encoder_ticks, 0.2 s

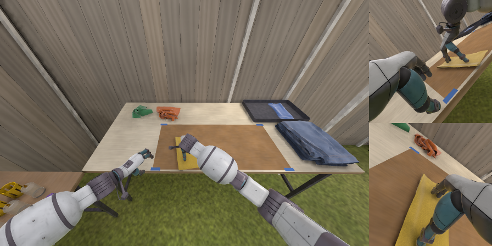R joints 37 22 -52 100 5 -77 54, 646 -2 819, 2 0 -100, 100 0 2, 119, tips 21 -14 152, 30 129 154, 5 130 155. L joints -4 58 -24 124 3 -19 44, 500 225 881, 44 -24 -87, -77 41 -50, 73, tips 22 -11 154, 30 -105 155, 5 -105 154. Torso joints 563. Base. Head 0 42. Camera 119 0 1550, 74 0 -67, 0 -100 0
2466,2294,1457,3189,2110,1167,2658,119,21,-14,152,30,129,154,5,130,155,2000,2710,1775,3459,2077,1830,2551,73,22,-11,154,30,-105,155,5,-105,154,563,0,0,2048,2047,2525

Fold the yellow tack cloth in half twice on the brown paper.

2467,2294,1458,3185,2115,1166,2657,119,21,-15,151,30,129,154,5,129,155,2001,2711,1775,3460,2077,1830,2551,73,22,-11,154,30,-105,155,5,-105,154,563,0,0,2048,2047,2524
